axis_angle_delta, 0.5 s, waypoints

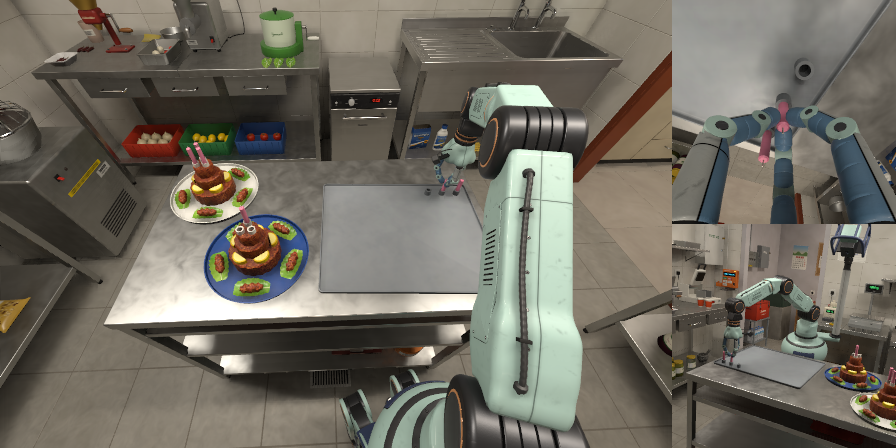R 523 -364 924, 0 0 -100, 92 -38 0, 8, tips 0 -13 146, 10 5 147, -11 6 146. Base. Head -20 52. Camera 45 185 1497, 59 -21 -78, -34 -94 0

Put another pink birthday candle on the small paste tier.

position: 0.0 -0.1 1.5; gripper: 0.0; thumb: 0.0 0.4 -0.2; index: -0.5 -0.3 -0.3; middle: 0.6 -0.3 -0.2
base: 0.0 0.0 0.0
